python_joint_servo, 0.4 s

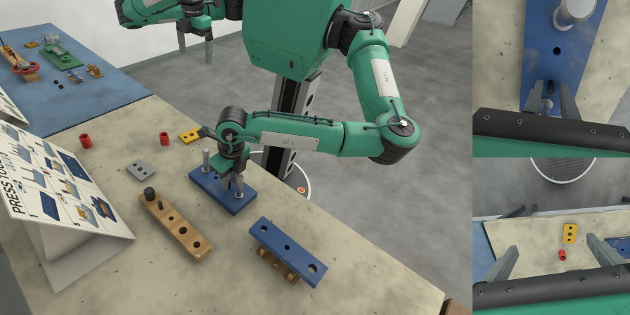R joints 81 42 -57 133 -76 114 -88, 389 -168 269, 0 0 -100, 0 100 0, 110. L joints 72 36 -80 96 75 -91 -36, 601 159 50, 0 0 -100, -100 10 0, 26. Torso joints 681. Camera 997 453 631, -59 -41 -70, -61 79 6
right.servo_j([1.414, 0.729, -0.998, 2.318, -1.330, 1.992, -1.535])
right.gripper.move(0.110)
left.servo_j([1.254, 0.623, -1.394, 1.682, 1.312, -1.586, -0.632])
left.gripper.move(0.026)
torso.move(0.681)

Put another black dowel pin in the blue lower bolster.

left.servo_j([1.283, 0.624, -1.374, 1.691, 1.339, -1.622, -0.628])
